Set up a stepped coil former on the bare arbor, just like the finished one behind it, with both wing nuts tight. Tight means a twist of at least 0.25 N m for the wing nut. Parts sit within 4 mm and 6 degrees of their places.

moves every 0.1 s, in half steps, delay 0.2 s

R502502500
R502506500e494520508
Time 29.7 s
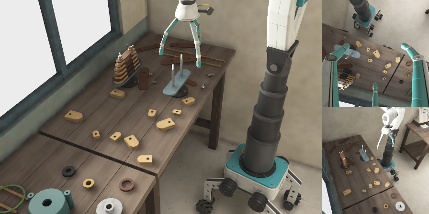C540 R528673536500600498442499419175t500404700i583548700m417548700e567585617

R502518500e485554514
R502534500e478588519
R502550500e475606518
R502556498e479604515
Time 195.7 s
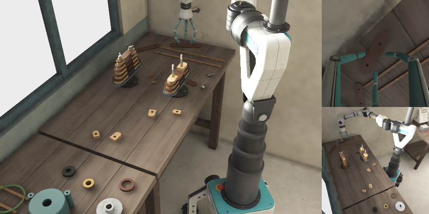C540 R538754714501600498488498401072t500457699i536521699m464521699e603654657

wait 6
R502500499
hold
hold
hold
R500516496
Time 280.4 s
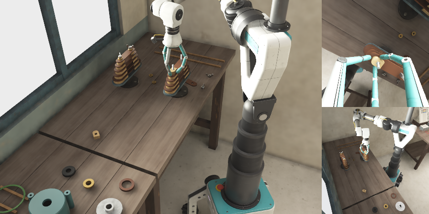C540 R514727586499600502542499591034t500477698i521512699m479511698e565648658

Ri501501500m501500500
Rt500496501i499499500
Rt500496501i498499500
hold
R501502497
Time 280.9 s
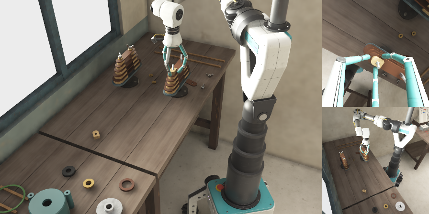C540 R514726586499600502542499591042t500474699i525514699m476514699e566648658

hold
R501500497
R503490496t500499500
R500478496t500500501
R491452487500496500500t500501500
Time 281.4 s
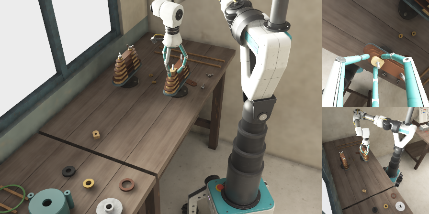C540 R514726586499600502542499591043t500471700i524514699m476514699e566648658

R474432475500492500500t500502500
R445434451500486500500
R419452431500480500500e373530464
R398476416502474499500e351528446
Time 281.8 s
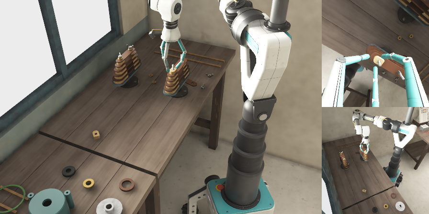C540 R511717583499600502539499592042t500472700i524514699m476514699e562649658

R389490410502470499500t500498500i501501500m498501500
R385498407500468500500
R384502406501468502500
R385506407501470502500i501500500
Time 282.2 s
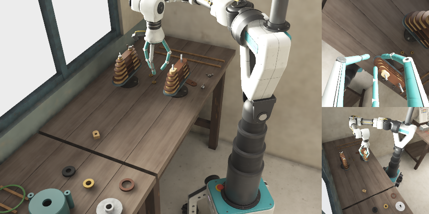C540 R492713569500600502524498597044t500472700i524514699m475514699e536654648

R386512409501470502500
R387536411499470503500
R389564410499468503500
R387594411499468503500
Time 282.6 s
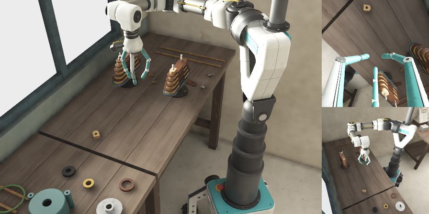C540 R471714552500600502505498600046t500471700i525515699m474515699e514658631

R385612412499468503500
R386618414499470503500
R389616415500470504500
R398610419498472505500
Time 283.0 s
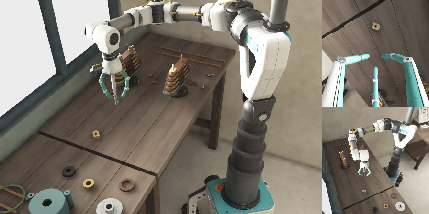C540 R451730535500600501485499599046t500471700i525515699m474515699e500664612

R411602428498476505500
R439580450500484504500
R463552471500490504500
R485526487
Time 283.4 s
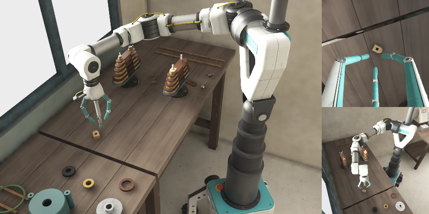C540 R433749520500600501469499595046t500471700i525515699m474515699e492671591

hold
R502504499
hold
hold
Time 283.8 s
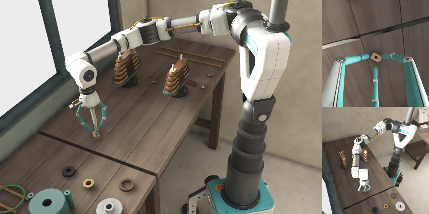C540 R430754518499600501466498594046t500471700i525515699m474515699e491674584

hold
hold
R499514498
R497530499
R499540498
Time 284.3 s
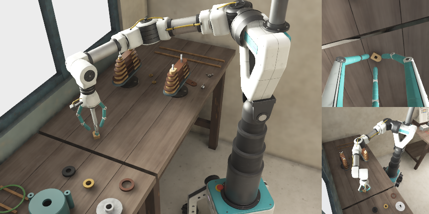C540 R430754518498600501466498594046t500471700i525515699m474515699e491674584

R499536498
R501528497
R502520499
R502512499
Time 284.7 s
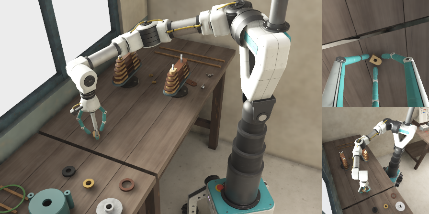C540 R429760518498600501466498594046t500471700i525515699m474515699e491676583

hold
hold
Rt500504500i498499500m502499500
Rt500510500i493496500m507496500
Rt500513500i490494500m510494500
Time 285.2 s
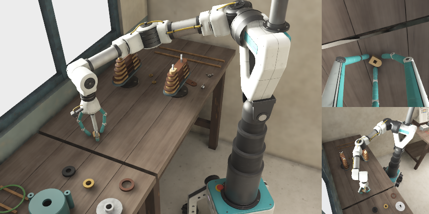C540 R429763518498600501466498594046t500471700i525515699m474515699e491677582

Rt500507500i490494500m510494500
Rt500506500i496498500m504497500
Rt500504498i496498498m504498498
Rt500507497i493497497m508497497
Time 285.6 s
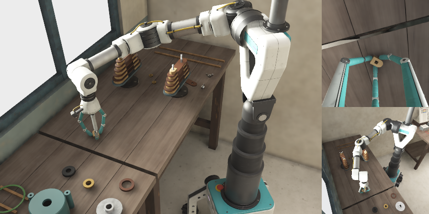C540 R429763518498600501466498594026t500482700i518510700m482510700e491677582

Rt500504498i492497497
Rt500502500i491498498m508498498
R502492499m509498497
R501484497
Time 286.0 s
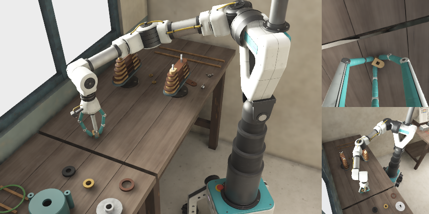C540 R429763518498600501466498594021t500487698i517508699m482509699e491677582

R501472497i492499498m508499498
R504466498
R503460501
R503458501
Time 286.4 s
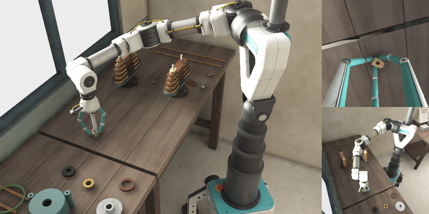C540 R429760518498600501466498594020t500487699i516508699m484509699e491676583

R502468499
Rt500502499i495498498m505497498
hold
Rt500501499
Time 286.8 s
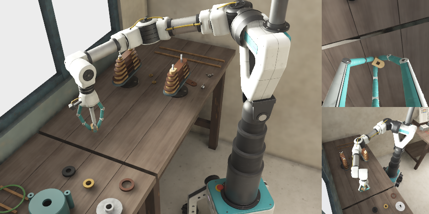C540 R429753518498600501466498594019t500488699i515509699m484509699e491673584

Rm507498498
R504498500m507499498
R509490505i493499498
R517476512500504500500
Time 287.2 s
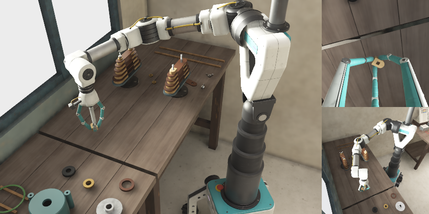C540 R429753518498600501466498594020t500488698i517508699m483508699e491673584

R539448534500510500500m508499498
R564420558500516500500
R590396578500520500500m508500498
R606386588500524500500t500500501i492499498
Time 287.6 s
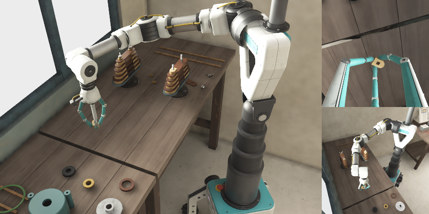C540 R431749520498600501468498595021t500488698i517508699m482509699e491671588

R611384593499526498500i492500498
R611388594501528497500t500501499i493498498m506497498
R612400596501528497500t500502499
R615416597501528497500
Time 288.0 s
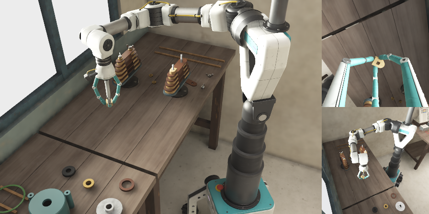C540 R448729536497600501482499598021t500487699i517508699m483509699e499664611

R615444597501528497500t500501500e590468601
R613470598501528497500
R613490598503528496500
R611498599501528497500m507499498
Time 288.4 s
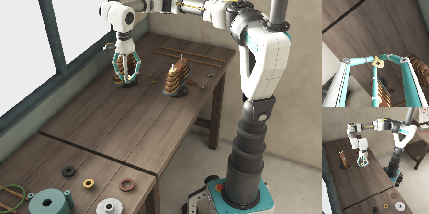C540 R467713554497600501499499600021t500488698i517508699m482508699e513658630

R612500601501528497500
R614502600501528497500
R613500598501528497500
R612500596501526497500
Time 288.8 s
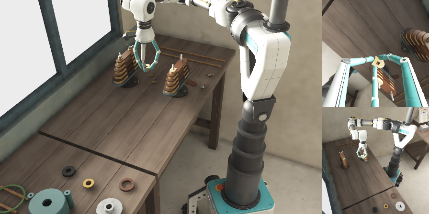C540 R487712573497600502516499599021t500488698i517508699m482509699e535654647

R610498597499526498500
R610500595499526498500e698454521
R602502588499526498500e690462504
R588504575502522499500
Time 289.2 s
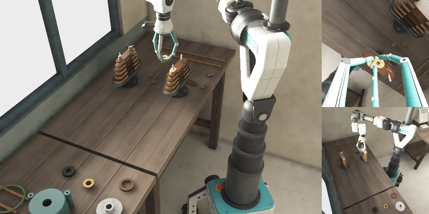C540 R506712592498600502533499595021t500488698i517508699m482509699e566648658

R561510552502514499500
R539514530502508499500
R517512512
hold
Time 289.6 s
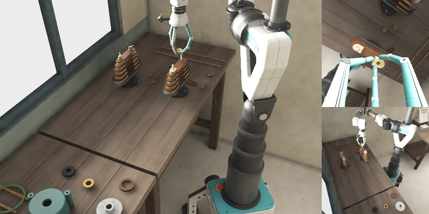C540 R522712606498600502545499589021t500488698i517508699m482509699e595642658

hold
hold
Rm508500498
hold
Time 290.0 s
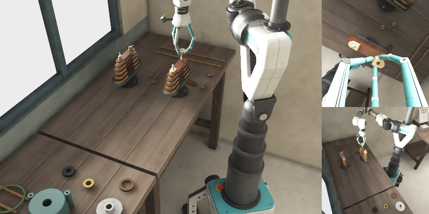C540 R524714608499600503547498588021t500488698i517508699m482509699e599641658

hold
Rm507498499
hold
Ri492499498
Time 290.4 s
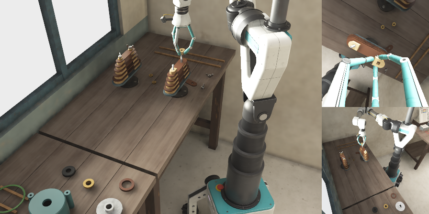C540 R524714608499600503547498588021t500488698i518508699m483510699e599641658

hold
hold
R500504496502502499500
R502506495504504500500
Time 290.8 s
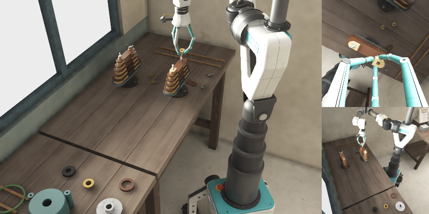C540 R524714608499600503547498588021t500488698i517508699m483509699e599641658

R502512495
R503516496m508498498
R503518496
R501520497
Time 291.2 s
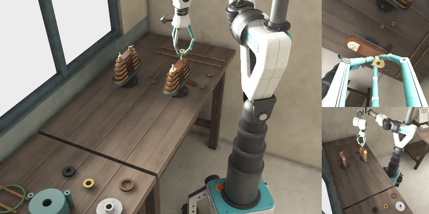C540 R524715608499600504548497588021t500488698i517508699m483509699e598641658

R501524497
R501528497i492499498
R501530497
R501530497
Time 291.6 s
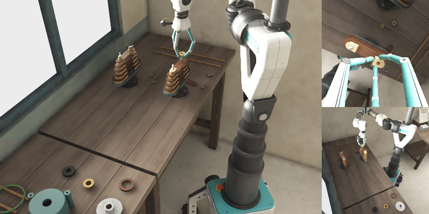C540 R524719608499600505548497588021t500488698i517508699m483509699e597640658

R501530497
R504530498i493498498m506497498
R504522498
hold
